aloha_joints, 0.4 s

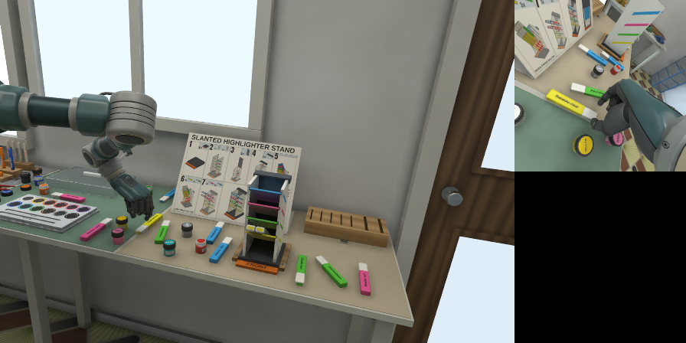R joints 91 70 -123 122 49 -94 154, 393 -363 59, 8 -1 -100, -2 -100 0, 17, tips 15 24 124, 15 69 125, 6 44 74, -10 40 66, -21 39 60. Torso joints 712. Base. Camera -435 -905 542, 93 21 -32, 24 -97 8
[1.583, 1.225, -2.141, 2.135, 0.860, -1.642, 2.686, 0.18, 0.015, 0.024, 0.124, 0.015, 0.069, 0.125, 0.006, 0.044, 0.074, -0.010, 0.040, 0.066, -0.021, 0.039, 0.060, 0.712, 0.000, 0.000, 0.000]

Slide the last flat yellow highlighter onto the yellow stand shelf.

[1.453, 1.215, -2.100, 2.097, 0.788, -1.587, 2.693, 0.18, 0.015, 0.024, 0.124, 0.015, 0.069, 0.125, 0.005, 0.044, 0.074, -0.010, 0.040, 0.067, -0.021, 0.039, 0.060, 0.712, 0.000, 0.000, 0.000]
